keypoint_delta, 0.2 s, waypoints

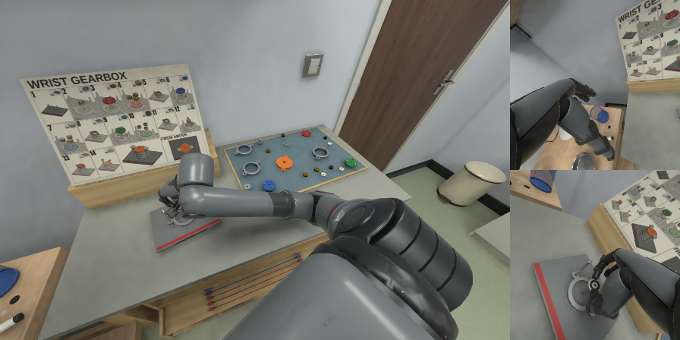R -230 467 303, -1 100 1, -89 -2 45, 9, tips 18 28 108, 25 63 110, 6 45 64, -14 43 57. L -437 169 119, 0 100 0, 88 0 -47, 96, tips 17 13 122, 29 -106 123, 6 -107 125, -18 -107 121. Base. Head -38 45. Camera 531, 0 71 71, 100 0 0

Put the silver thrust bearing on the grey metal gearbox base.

R500501497491499505508500497t505514494i499484491m500500500r500500500 L500500499500500500500500500 B500500500
